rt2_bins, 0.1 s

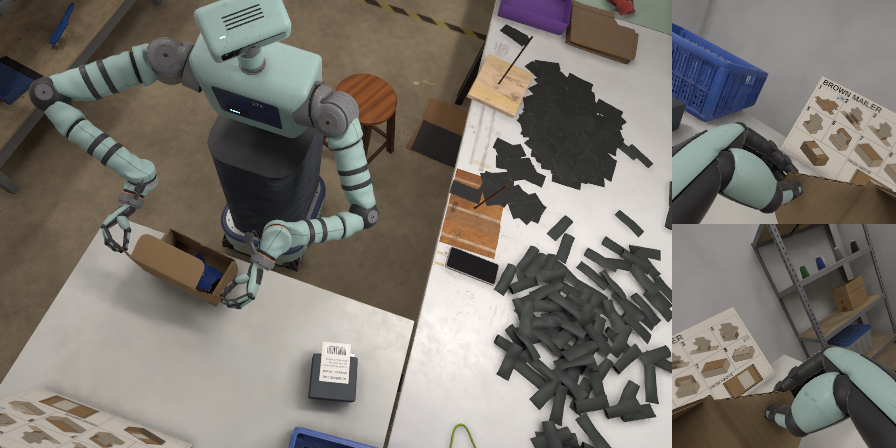R 576 -177 911, 74 61 -30, 63 -77 0, 0, tips 13 32 104, 18 43 105, 4 45 105. L 610 125 913, 61 -74 -29, -77 -64 0, 3, tips 13 -33 103, 17 -48 105, 3 -50 105. Base. Camera 819 379 1992, -42 -4 -91, -30 95 10

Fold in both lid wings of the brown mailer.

0 128 128 128 128 128 128 255 128 128 128 128 128 128 128 128 128 128 128 128 128 128 128 227 128 129 128 128 127 128 128 127 128 128 128 128
